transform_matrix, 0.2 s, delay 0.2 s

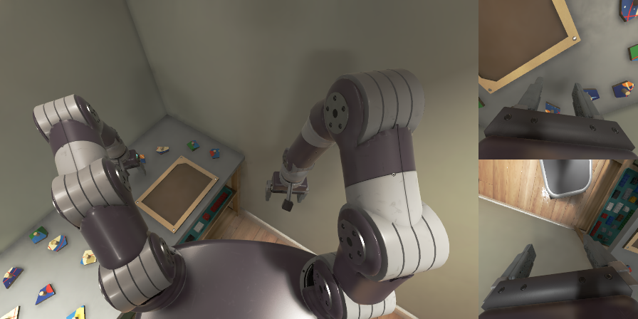R 328 -123 923, 0 0 -100, 0 100 0, 94. L 428 445 838, 0 -1 -100, -34 94 -1, 58. Base. Camera 14 6 1596, 56 3 -83, 6 -100 0
right matrix: -1.000 0.000 -0.001 0.328 0.000 1.000 0.000 -0.123 0.001 0.000 -1.000 0.923; gripper: 0.094
left matrix: -0.942 -0.336 -0.001 0.428 -0.336 0.942 -0.013 0.445 0.005 -0.012 -1.000 0.838; gripper: 0.058
base: 0.000 0.000 0.000

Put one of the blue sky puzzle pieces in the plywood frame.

right matrix: -1.000 0.000 -0.001 0.328 0.000 1.000 0.000 -0.123 0.001 0.000 -1.000 0.922
left matrix: -0.889 -0.457 0.001 0.442 -0.457 0.889 -0.002 0.538 -0.001 -0.002 -1.000 0.818
